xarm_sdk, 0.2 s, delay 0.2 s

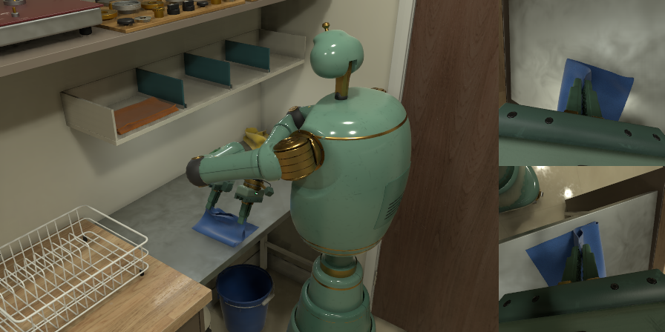R 309 142 927, 0 47 -88, 0 88 47, 5. L 458 142 929, 14 47 -87, 0 -88 -47, 4. Base. Camera -592 1252 1919, 54 -69 -48, -79 -61 -1
right.set_servo_cartesian([308.7, 142.4, 927.0, 152.2, 0.0, 179.9])
right.set_gripper_position(41)
left.set_servo_cartesian([457.6, 142.0, 928.5, -151.5, -7.0, -3.7])
left.set_gripper_position(32)
base.move(0.0, 0.0, 0.0)

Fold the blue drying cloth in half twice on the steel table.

right.set_servo_cartesian([310.0, 135.1, 918.5, 150.2, -0.1, 179.9])
right.set_gripper_position(34)
left.set_servo_cartesian([458.4, 134.6, 918.9, -149.7, -6.9, -3.8])
left.set_gripper_position(11)
base.move(-0.2, 0.0, 0.0)
